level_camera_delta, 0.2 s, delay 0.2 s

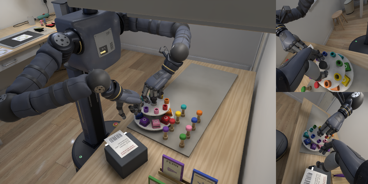R -54 531 612, 0 100 0, 83 0 55, 32, tips 15 23 124, 24 70 125, 7 71 125, -10 40 66, -21 39 59. L 46 547 730, 0 100 0, 91 0 42, 41, tips 15 -19 124, 24 -74 125, 6 -75 125, -10 -40 66, -22 -39 59. Base. Camera 1479, -2 58 82, 100 4 0

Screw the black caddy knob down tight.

R500500500500500500501t500500500i500500500m500501501r500500500l500500500 L500500501500432500501t500500500i500500500m500499500r500500499l500500500 B500500500
